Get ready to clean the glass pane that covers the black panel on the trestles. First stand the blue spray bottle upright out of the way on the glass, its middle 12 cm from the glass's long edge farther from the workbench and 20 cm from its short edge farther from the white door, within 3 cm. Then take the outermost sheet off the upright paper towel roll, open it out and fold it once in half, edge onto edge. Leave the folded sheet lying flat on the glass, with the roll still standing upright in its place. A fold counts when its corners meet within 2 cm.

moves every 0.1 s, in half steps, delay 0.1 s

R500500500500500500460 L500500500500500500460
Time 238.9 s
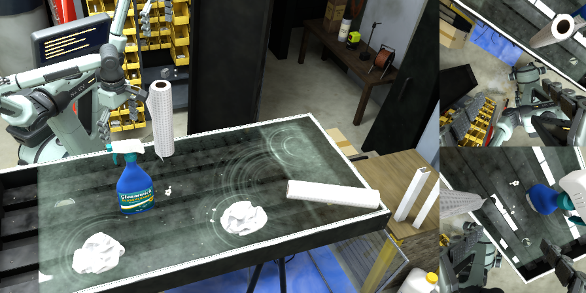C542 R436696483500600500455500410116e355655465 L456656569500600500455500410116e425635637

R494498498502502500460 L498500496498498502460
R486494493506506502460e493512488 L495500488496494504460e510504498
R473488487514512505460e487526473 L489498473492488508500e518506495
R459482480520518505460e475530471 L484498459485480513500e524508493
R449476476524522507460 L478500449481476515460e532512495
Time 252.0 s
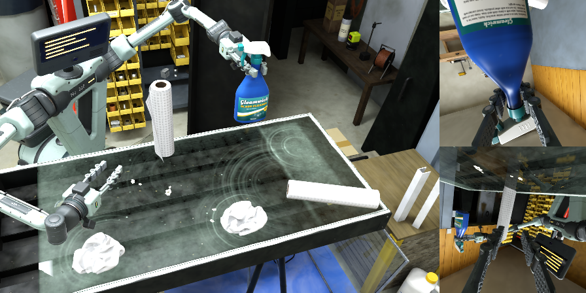C542 R432712459531511595405499531040e337703440 L537660514548506413587500549028e470673642

R563500533504484498500 L566558549e531582521
R562502535504486498500 L566560549e525582517
R558504535504486498500 L566562547e522582511
R552502536502488498500 L564562545e520580503
R540502540502492500500 L558562543e514572503
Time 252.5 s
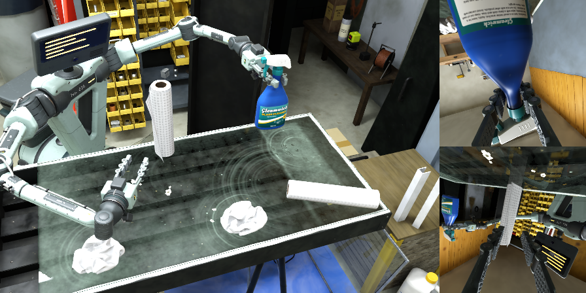C542 R449713468516506599401500516040e362700441 L556677527548506413588500548028e478696647

R526502545502496500500 L548564536e510566500
R512500549 L535562526498500500500e506556500
R506502548 L521560517e504546500
R502502546 L510548510e502536502
R502500542 L504534506e502520502
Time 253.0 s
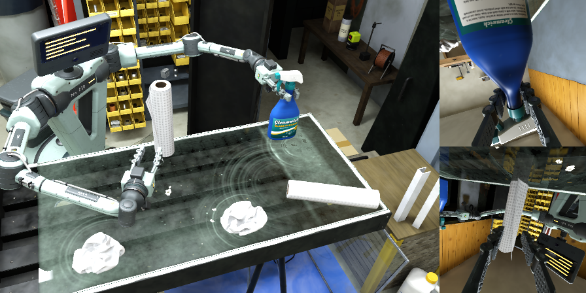C542 R456714481511505599401500511040e368699443 L569697536548505412588500548028e481714647

R501498532 L500518502e500508502
R501500522 L498508500e500504498
R500502510
hold
hold
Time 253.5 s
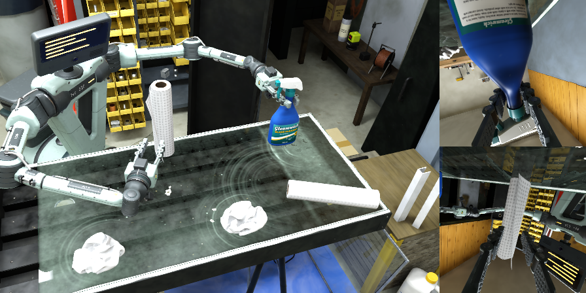C542 R457714488512505599401500512040e367698443 L570703536548505413588500548028e480717648

hold
hold
R498498500
L498496498
R498498500
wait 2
L498498502
L498502502500502500525
hold
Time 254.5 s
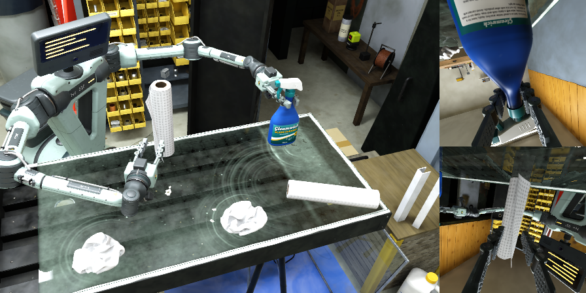C542 R457714488512505599401500512040e367698442 L570703536548505413588500548028e480717648

hold
L500502500
hold
hold
hold
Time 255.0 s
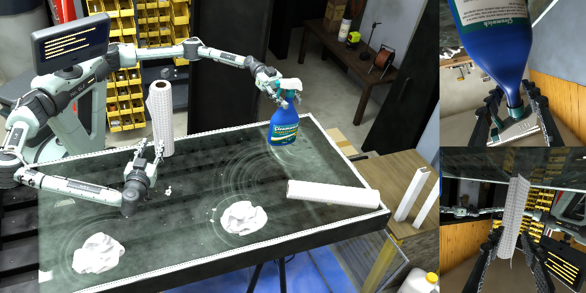C542 R457714488512505599401500512040e367698442 L569703536547505412588500548052e481718648

hold
L498502502
R500500508 L494500510
R499500518 L489500522
R499500530 L476496539
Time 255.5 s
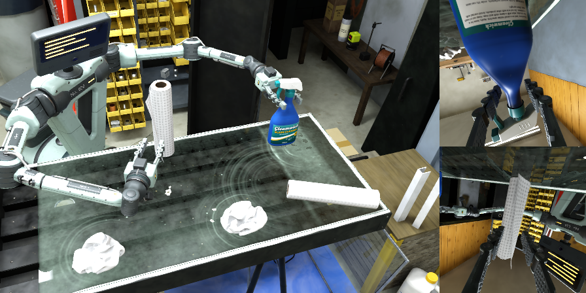C542 R457714489512505599401500512040e367698442 L569703537547505412588500548054e480718649

R500502540 L463496554500502500500
R502502546 L451494560500508500500
R502502546 L441496555500514500515
R502502540 L434500537502520500500
R503502532 L429502517502526500500
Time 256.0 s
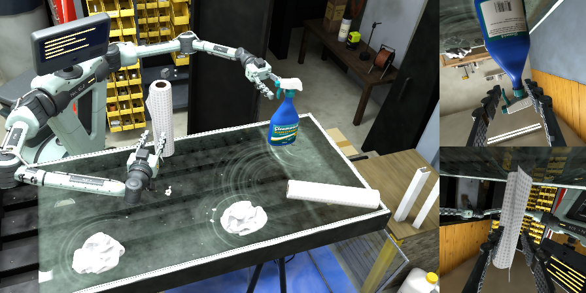C542 R457715500512505599401500512040e366698442 L558702551543505410590500543054e473719665

R503502522 L426504499502532500500e489510518
R503500514500500500460e504494502 L426506489504534502500e498508504
R502498506 L425504485504536502500e500512498
R500500502 L425504485502536500500
L431504485502534500500
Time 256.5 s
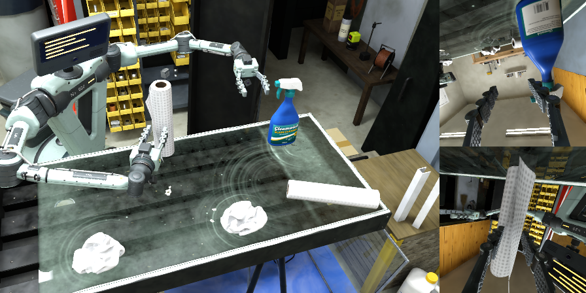C542 R458715505512505599401500512040e367697443 L538703551517508402598500517069e470723669

L437504485504532500500
L452502490502524500500
L470502495500516502500
L484502497
hold
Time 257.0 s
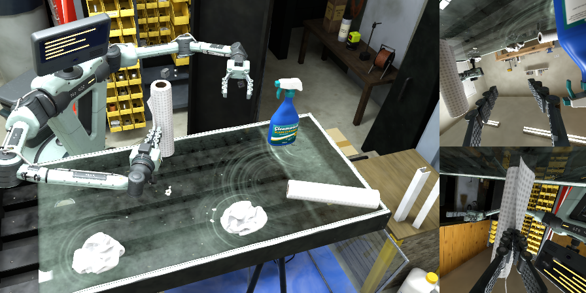C542 R458715505512505599401500512002e367698443 L524704549493510401600500493069e471725667

hold
hold
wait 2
L502502500
R502500502
hold
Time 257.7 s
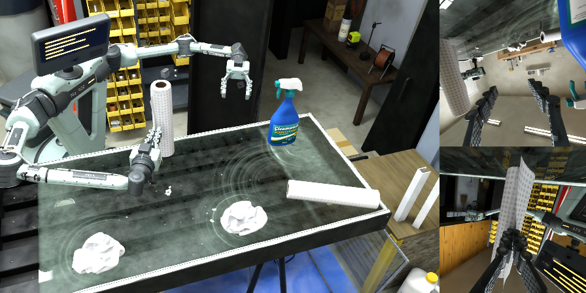C542 R458715505512505599401500512002e367698443 L523705548492510401600500492069e472725667

hold
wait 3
R500500492 L494500496500504500531
R501500482 L488500491502508498500
R501500470500502500500 L479502483502514498500
R502500460500504500500 L469504479500520500500
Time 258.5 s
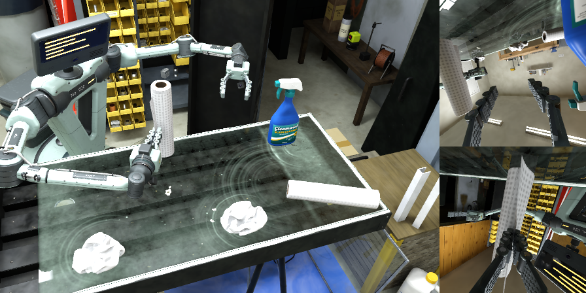C542 R458715504512505599401500512002e367698443 L522705548490511401599500490070e472725666

R504502452500504500500 L463504474500522500500
R504502450500504500500e500498500 L463504474502522500500
R504500450 L461502474500524500500
R504498452500504500500 L461504474500524500500
R504500452500504500500 L461506472502524500500
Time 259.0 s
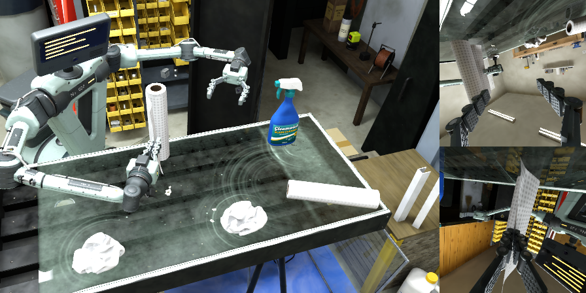C542 R459715491515505599401500515002e367699442 L512705541470511405595500469100e476726658

R502500450500504500500 L463502472502522500500
R502500450500504500500 L463502474500522500500
R504500452500504500500 L463504476500524500500
R504500452500504500500e512498503 L463502474500524500500
R504500452500504500500 L463502474500524498500
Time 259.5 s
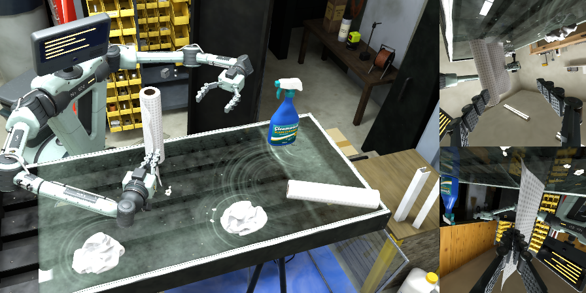C542 R460715479518505598402500519002e368701442 L503706535452512413587500451100e480727647

R498500454500504500500 L463504476502526498500
R490502457500504500500 L465504478502526500500
R478500465500504500500 L465504476500524500500
R467500472500506500500 L463502478500524500500
R461498474500506500500 L463502478500526498500
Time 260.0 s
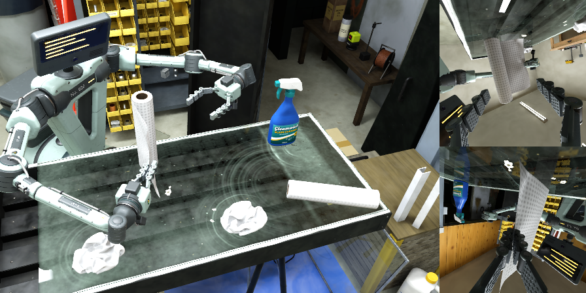C542 R459715466522505597402500522002e367702442 L493707528432513428573500432100e483726633

R457500474500504500500 L465502476500526498500
R459500476500504500500 L467502476502524500500e500486450
R463500478500504500500 L469502481502522500500
R471500485500502500500 L477502485500516498500
R482500489500502500500 L484504489500510500500
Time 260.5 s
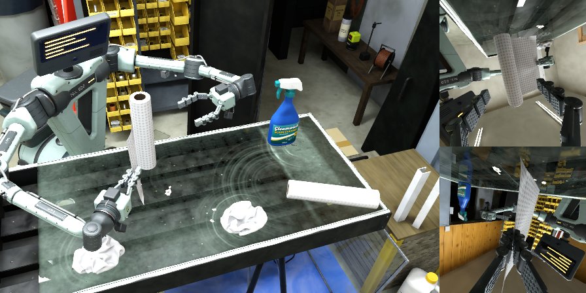C542 R447715459527505596404500528002e355703440 L483708522416514447553500415100e484724618

R492500496
hold
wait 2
L500500500
hold
L496500496500502500500
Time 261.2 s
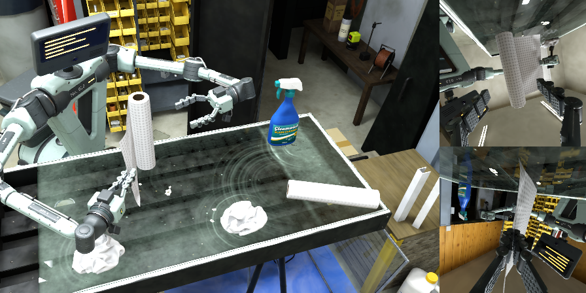C542 R444715457528505596404500528002e353703440 L480708520414514451549500413100e484724615

L486502489500506500500
L473504479500512500500
L457506468500518500500
L446508461500522500500
L440510457500524500500
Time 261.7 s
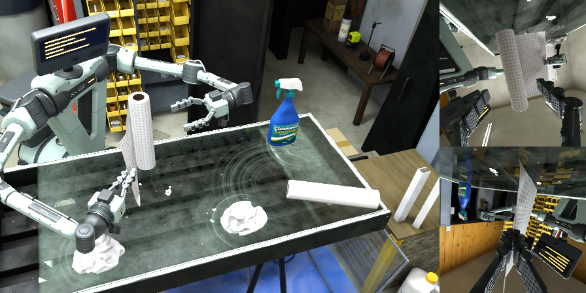C542 R444715457528505596404500528002e353703440 L475709516410513459542500409100e483724608

L440508459500524500500
L442508463500522500500
L445508471500520500500
L447508482500516500500
L449506486500514498500
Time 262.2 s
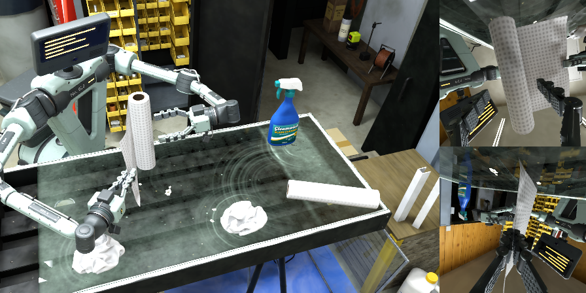C542 R444715457528505596404500528002e353703440 L459712506403513479521500402100e478723591

L451506488500512500500
L460506490500510500484
L472506495500508500500
L484502497
hold
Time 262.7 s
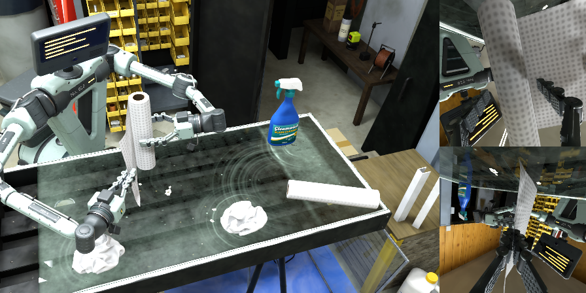C542 R444715457528505596404500528002e353703440 L447713503401514490510500401100e476725585

hold
L502500500500500500477
hold
L500500500
hold
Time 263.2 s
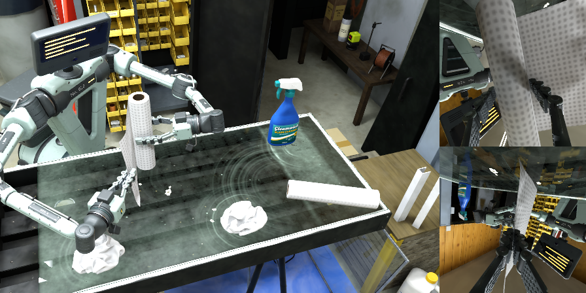C542 R444715457528505596404500528002e353703440 L446713503401514490510500400074e475725585

L500500500500500500491
hold
hold
L500500500500500500496
hold
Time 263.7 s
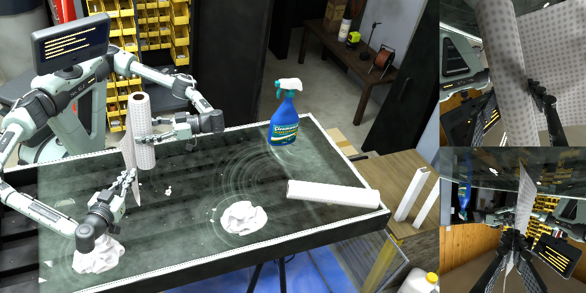C542 R444715457528505596404500528002e353703440 L446713503401514490510500400063e475725585

hold
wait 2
R502494500500498494500e510494500 L506494500500500494492
R506490500503496486500e514496503 L512486501501500486500
R508486500501494480500 L518480501501500478500
R510484500501492474500 L522478499501500474500
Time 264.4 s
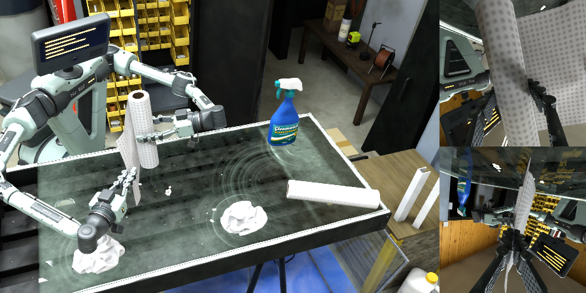C542 R445714457526503596404506526002e355703440 L448711503403521490510500400062e475722585

R514484501499492472500 L526476499499502472500
R514488503497492472500 L528478499499502472500
R514492503493492470500 L528484499497500470500
R514496503493492470500 L528492499495500470500
R516502503491492472500 L528498499493500472500
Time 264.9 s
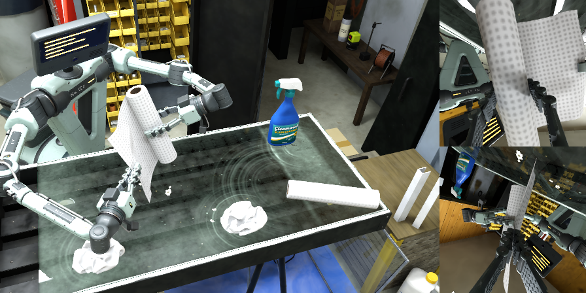C542 R449710458519500598407533518002e363704441 L456706503412546491509496400062e473706580

R516506501489494471500 L528502499493502472500e490456504
R516510501487494471500e534498508 L530506501491502470500
R516512501485494471500e532494509 L530508501489502469500
R516514503481494473500 L530510501489502471500
R516516503481496473500 L530514499487502473500
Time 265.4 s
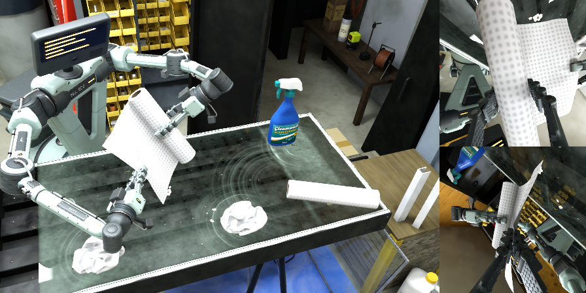C542 R453713458513507599419558506002e372704443 L464708503427567487504486401062e471696581

R516518503479498473500 L530518499485504473500
R516522503477498475500 L530520501485504473500
R516524503477498475500 L528522501483504473500
R516526503475500477500 L530524501481504473500
R516528503473500477500 L532528499481506475500
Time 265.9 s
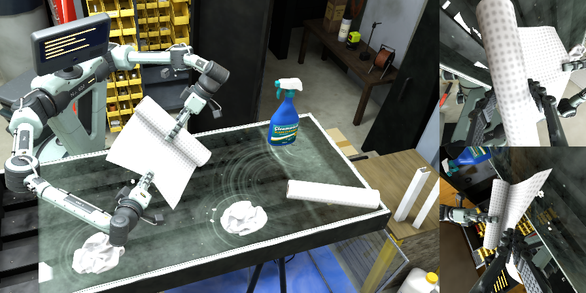C542 R457718459514522596434575492002e376703444 L471712503444580480496473404062e474694588

R516528503473502479500e484480499 L530530499481506477500
R516532503471504479500e480480495 L530534501479506477500
R514534503469504479500 L530536501479508477500
R514534505469504481500 L530538501477508477500
R516536505469506483500 L530538499477508479500
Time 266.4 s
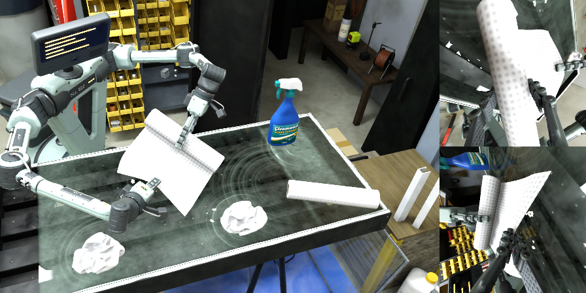C542 R462728460524546586451582470002e371700443 L480723503463586465481456412062e479698599

R516538505467508482500 L532540501475510479500
R514540505467510484500 L532540499475510481500
R514538505467510486500e462504492 L530542499477510481500
R514536507469510487500 L528540501477510483500
R512530505474508489500 L522534501481510487500
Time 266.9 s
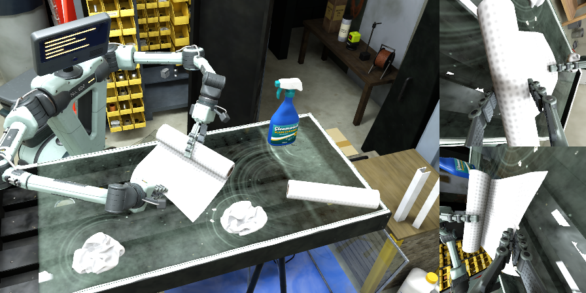C542 R466737461536564568459576450002e361699441 L488733502475583450465444425062e483708612

R508522504482506493500 L516524501484508491500
R502512502490504498500 L510512500492504494500
R500504500 L502504500
L500500500
hold
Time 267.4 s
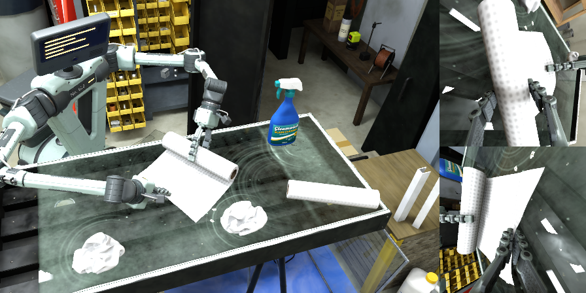C542 R468742462543570556461571441002e357699441 L492738502478578442456439434062e484714617

hold
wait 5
R496500496498500500500
R492500490496500502500
R487500481496498504500
R485500475496498506500
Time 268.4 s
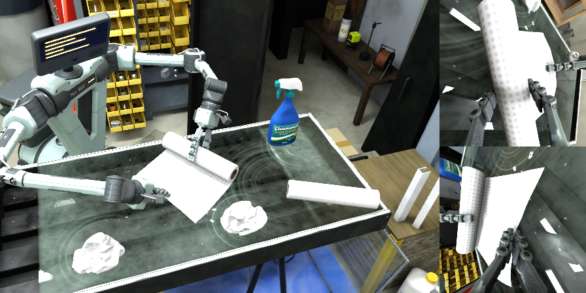C542 R467742461543571556461570441002e356698441 L492739502478578442457439434062e484714617

R481500471494498506500
R479500467494498506500
R478500465494498506500
R479500469494498508500
R481500469494498508500e500488504
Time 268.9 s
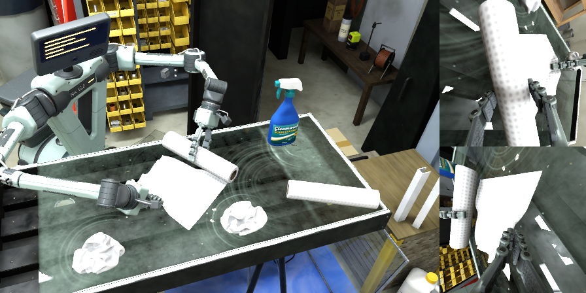C542 R462742453538576553458565437002e356698441 L492738503478578442457439434062e484714617

R481500471494498508500
R481500471494498506500
R483500473494498506500
R487500479496500504500
R492500490496500504500
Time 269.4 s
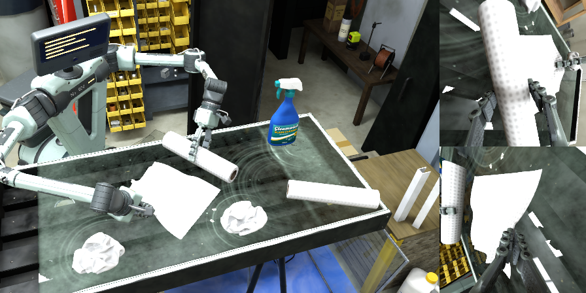C542 R457742445533581549456559433002e356696441 L492738502478578442457439434062e484714617

R496500496
hold
hold
hold
R500500500 L498490500500498506500
L496478502501496512500
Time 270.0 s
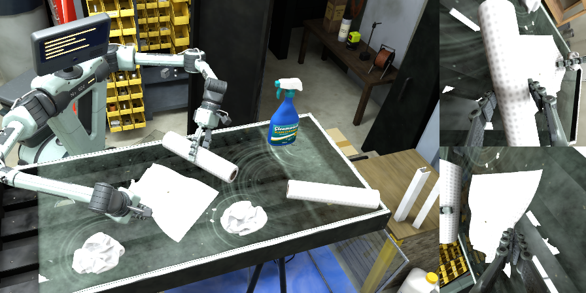C542 R456742444531582548455557432002e356696441 L492739502478578442457439434062e484714617

L494462504505494518500
L492450506507490524500
L486450507507488530500
L482458509507488532500
L481466511508488534500
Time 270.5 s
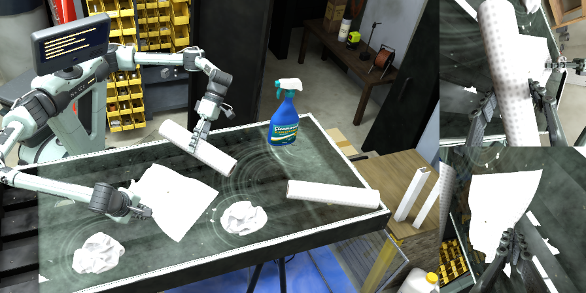C542 R455742444531582548455557432002e356696441 L490728504467575443475435429062e484711614

L479470513508488534500
L477470513507488532500
L477470513509488532500e500496510
L477470513508488534500e499498512
L479472513506488534500e501504512
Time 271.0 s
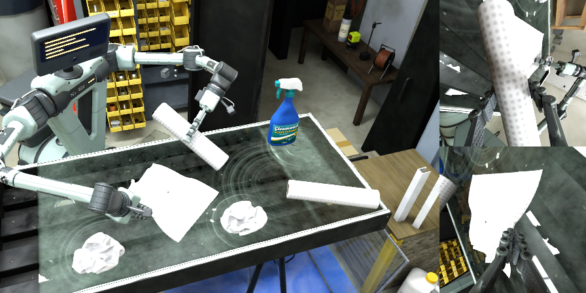C542 R456742444531582548455557432002e356696441 L484720507451567444504437422062e484710615

L479474513506488534500
L475476513508488534500
L473480515509488532500
L473484515507488532500
L473484515506488534500
